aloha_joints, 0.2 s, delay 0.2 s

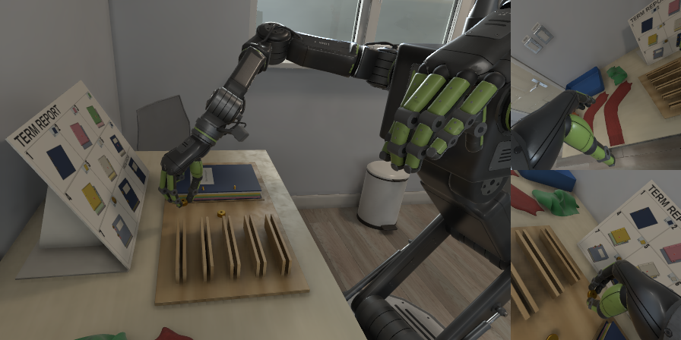R joints 101 30 -120 84 -112 41 -121, 618 -139 66, 1 0 -100, 98 19 1, 12, tips 15 32 124, 23 58 126, 6 59 125, -10 40 59, -21 39 54. L joints 88 60 -42 112 77 -108 42, 442 299 342, 0 0 -100, -100 0 0, 96, tips 15 12 123, 21 -106 124, 4 -106 125, -13 -107 122, -28 -104 102. Torso joints 330. Base. Camera 760 540 466, -38 -82 -43, -92 39 6
[1.536, 1.044, -0.742, 1.956, 1.342, -1.885, 0.739, 1.00, 0.015, 0.012, 0.123, 0.021, -0.106, 0.124, 0.004, -0.106, 0.125, -0.013, -0.107, 0.122, -0.028, -0.104, 0.102, 1.762, 0.527, -2.099, 1.463, -1.951, 0.714, -2.113, 0.13, 0.015, 0.032, 0.124, 0.023, 0.058, 0.126, 0.006, 0.059, 0.125, -0.010, 0.040, 0.059, -0.021, 0.039, 0.054, 0.330, 0.000, 0.000, 0.000]

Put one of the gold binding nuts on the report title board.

[1.536, 1.044, -0.742, 1.955, 1.342, -1.884, 0.738, 1.00, 0.015, 0.012, 0.123, 0.021, -0.106, 0.124, 0.004, -0.106, 0.125, -0.013, -0.107, 0.122, -0.028, -0.104, 0.102, 1.804, 0.787, -2.114, 1.614, -1.695, 0.569, -2.714, 0.00, 0.015, 0.043, 0.121, 0.022, 0.051, 0.123, 0.006, 0.055, 0.123, -0.010, 0.041, 0.057, -0.021, 0.041, 0.052, 0.330, 0.000, 0.000, 0.000]
